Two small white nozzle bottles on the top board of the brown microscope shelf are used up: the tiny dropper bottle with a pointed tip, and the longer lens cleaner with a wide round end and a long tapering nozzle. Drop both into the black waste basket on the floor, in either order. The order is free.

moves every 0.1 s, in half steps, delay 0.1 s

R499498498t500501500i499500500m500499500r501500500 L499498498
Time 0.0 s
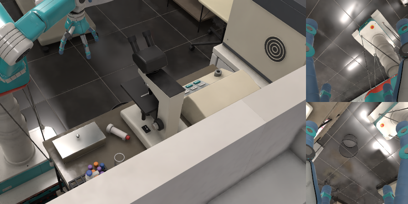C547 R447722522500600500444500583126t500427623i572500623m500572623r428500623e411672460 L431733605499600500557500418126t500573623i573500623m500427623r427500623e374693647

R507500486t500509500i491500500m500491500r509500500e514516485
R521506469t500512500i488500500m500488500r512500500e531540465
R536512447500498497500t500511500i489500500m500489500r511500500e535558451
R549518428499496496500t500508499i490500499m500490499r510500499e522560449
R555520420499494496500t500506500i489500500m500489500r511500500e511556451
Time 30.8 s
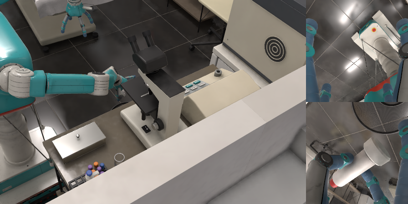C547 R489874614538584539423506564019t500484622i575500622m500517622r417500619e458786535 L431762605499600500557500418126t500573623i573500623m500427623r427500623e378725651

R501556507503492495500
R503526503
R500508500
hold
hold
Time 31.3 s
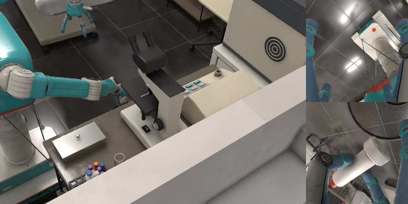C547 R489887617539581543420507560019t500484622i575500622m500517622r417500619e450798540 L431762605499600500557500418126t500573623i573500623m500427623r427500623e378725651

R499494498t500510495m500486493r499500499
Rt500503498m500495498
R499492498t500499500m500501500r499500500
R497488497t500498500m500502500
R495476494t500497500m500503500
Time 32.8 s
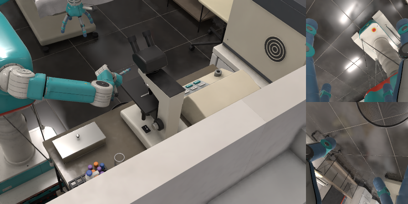C547 R483860609540581543420507560079t500454623i595500610m500546623r405500610e463784521 L431762605499600500557500418126t500573623i573500623m500427623r427500623e378725651

hold
hold
hold
hold
hold
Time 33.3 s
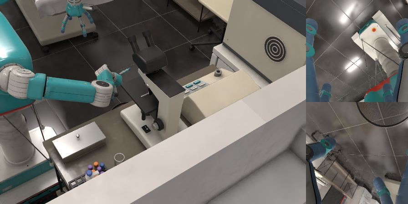C547 R483860609539581543420507560079t500454623i596500609m500546623r404500609e464784521 L431762605499600500557500418126t500573623i573500623m500427623r427500623e378725651

hold
hold
hold
hold
hold
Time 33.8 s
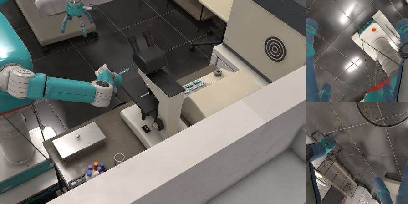C547 R483860609539581543420507560079t500454623i596500609m500546623r404500608e463784521 L431762605499600500557500418126t500573623i573500623m500427623r427500623e378725651

hold
hold
hold
hold
hold
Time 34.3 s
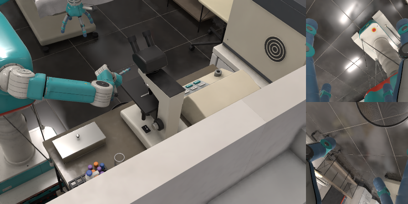C547 R483860609539581543420507560079t500454623i596500609m500546623r404500608e463784521 L431762605499600500557500418126t500573623i573500623m500427623r427500623e378725651

done
